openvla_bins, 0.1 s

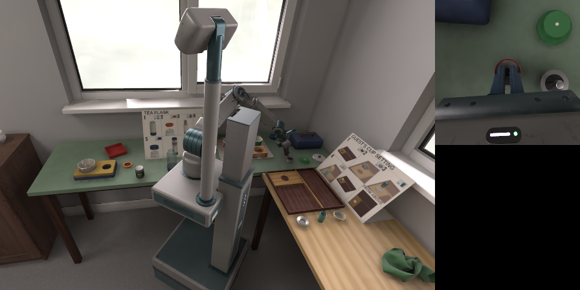R 468 38 1571, 42 65 64, 33 54 -77, 8. Base. Camera 917, 7 -82 -56

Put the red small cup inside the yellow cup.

128 128 128 128 128 128 31 128 128 128
